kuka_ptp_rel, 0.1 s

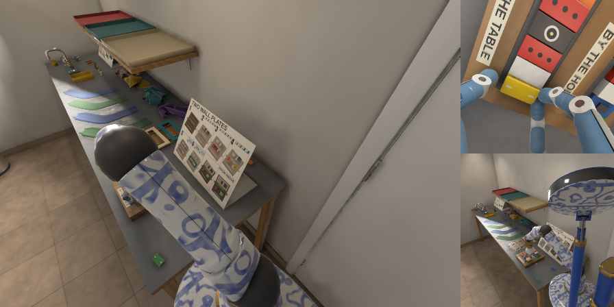R joints -21 43 -18 92 14 45 89, 574 69 56, 5 -3 -100, -1 -100 3, 37, tips 0 -61 146, 9 5 147, -8 5 147. Torso joints 476. Base. Head -39 45. Camera 4 100 743, 55 -44 -70, -63 -78 0

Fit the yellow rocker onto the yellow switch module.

PTP_REL {A1 0.00, A2 -1.02, A3 -0.29, A4 -0.01, A5 -0.27, A6 1.01, A7 -0.07}
GRIP(35.8)
